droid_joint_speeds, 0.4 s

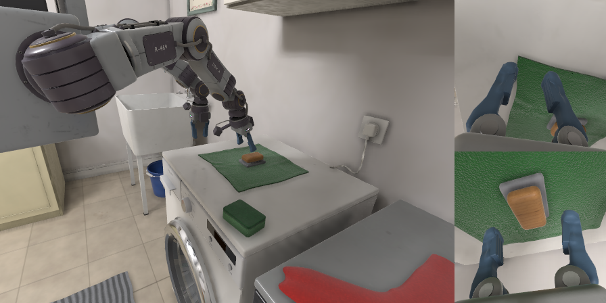R joints 110 -16 5 63 10 -27 22, 561 -110 86, 37 -7 -93, 19 98 0, 65. L joints 112 -15 11 63 7 -48 -91, 494 80 85, 0 0 -100, 97 -23 0, 28. Torso joints 534. Base. Camera -42 -631 399, 64 66 -40, 73 -68 5

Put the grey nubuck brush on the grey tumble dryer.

[-0.46, 0.02, -0.15, -0.64, 0.00, -0.19, -0.06, 0.10, 0.00, 0.00, 0.00, 0.00, 0.00, 0.00, 0.00, 0.62, 0.000, 0.000, 0.000, 0.000]
